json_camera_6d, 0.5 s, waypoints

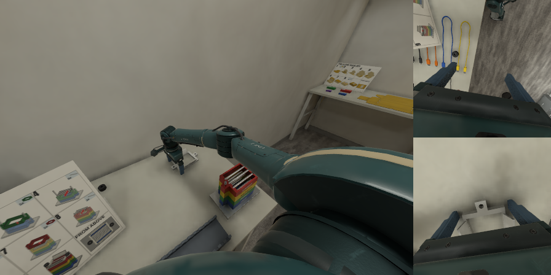R -166 151 739, 0 80 61, -67 -45 59, 110. L -431 448 -4, 0 80 61, 58 49 -64, 110. Base. Head -36 37. Camera 581, 0 -80 -61
{"right": {"position": [-0.166, 0.151, 0.739], "rotation": [-0.740, 0.408, -0.534, -0.672, -0.447, 0.590], "gripper": 0.110}, "left": {"position": [-0.431, 0.448, -0.004], "rotation": [0.812, -0.353, 0.465, 0.584, 0.493, -0.645], "gripper": 0.110}, "base": [0.000, 0.000, 0.000], "head": [-0.628, 0.650]}

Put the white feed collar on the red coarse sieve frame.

{"right": {"position": [-0.166, 0.150, 0.738], "rotation": [-0.734, 0.412, -0.539, -0.679, -0.444, 0.585], "gripper": 0.075}, "left": {"position": [-0.431, 0.448, -0.003], "rotation": [0.812, -0.353, 0.465, 0.584, 0.493, -0.645], "gripper": 0.110}, "base": [0.000, 0.000, 0.000], "head": [-0.628, 0.650]}
